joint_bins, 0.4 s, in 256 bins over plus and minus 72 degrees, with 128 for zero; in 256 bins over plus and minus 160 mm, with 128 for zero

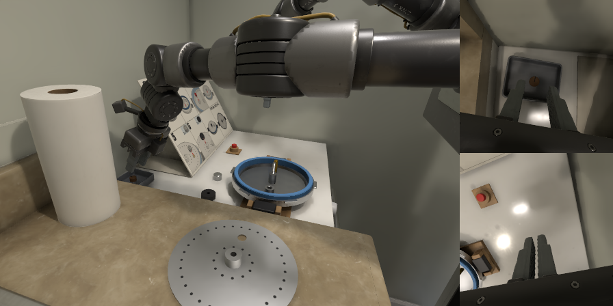R joints 120 -23 137 92 55 26 -156, 579 -257 160, 0 0 -100, 0 -100 0, 6. L joints 86 7 -100 33 -56 -6 115, 798 185 70, 47 -2 -88, -5 -100 0, 32. Torso joints 752. Base. Camera 360 645 391, 33 -84 -43, -92 -38 4

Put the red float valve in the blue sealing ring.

128 128 128 128 128 128 128 19 129 148 138 180 117 109 145 75 129 128 128 128
